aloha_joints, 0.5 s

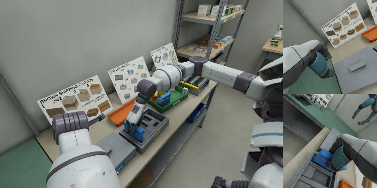R joints 113 21 -90 100 90 -53 -12, 643 192 992, 7 -2 -100, 2 100 -1, 21, tips 21 32 153, 28 74 154, 6 75 154. L joints 107 79 -67 105 78 -69 23, 709 499 1125, 0 0 -100, -100 5 0, 48, tips 21 -24 153, 30 -92 155, 6 -92 155. Torso joints 447. Base. Camera 271 635 1671, 48 -65 -59, -80 -60 1
[1.867, 1.385, -1.173, 1.827, 1.357, -1.211, 0.402, 0.40, 0.021, -0.024, 0.153, 0.030, -0.092, 0.155, 0.006, -0.092, 0.155, 1.970, 0.362, -1.565, 1.744, 1.573, -0.933, -0.217, 0.18, 0.021, 0.032, 0.153, 0.028, 0.074, 0.154, 0.006, 0.075, 0.154, 0.447, 0.000, 0.000, 0.000]

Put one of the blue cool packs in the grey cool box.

[1.868, 1.385, -1.173, 1.827, 1.357, -1.212, 0.402, 0.40, 0.021, -0.024, 0.153, 0.029, -0.092, 0.155, 0.006, -0.092, 0.154, 1.960, 0.362, -1.588, 1.742, 1.558, -0.908, -0.218, 0.06, 0.024, 0.068, 0.140, 0.029, 0.051, 0.144, 0.007, 0.061, 0.148, 0.447, 0.000, 0.000, 0.000]
